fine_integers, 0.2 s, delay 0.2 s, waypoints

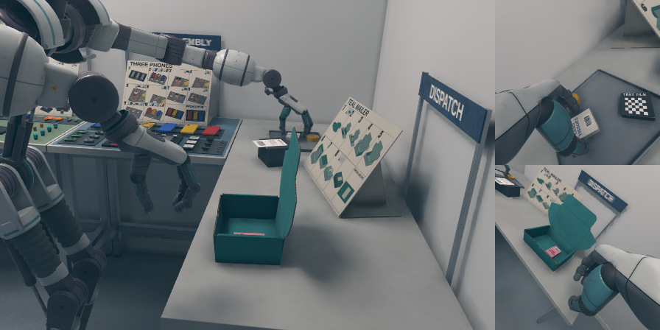R 483 -493 1050, 0 0 -100, 95 32 0, 36, tips 21 30 153, 30 86 154, 6 86 154. L 811 613 884, 0 0 -100, -99 17 0, 68, tips 21 -14 153, 30 -102 155, 6 -102 154. Base. Camera 672 -1303 1447, -3 93 -36, 100 5 4
48285,-49277,104985,18329,25489,43,3576,2135,2987,15328,3005,8580,15428,564,8627,15428,81093,61346,88394,-20228,24032,-9,6792,2145,-1381,15307,2993,-10239,15480,586,-10185,15395,0,0,0

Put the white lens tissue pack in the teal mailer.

48368,-49205,104926,18329,25492,42,3596,2170,2984,15333,3003,8581,15425,567,8675,15427,81093,61346,87794,-20391,23917,1,6628,2145,-1567,15307,2993,-10140,15480,591,-10209,15399,2,-1,1
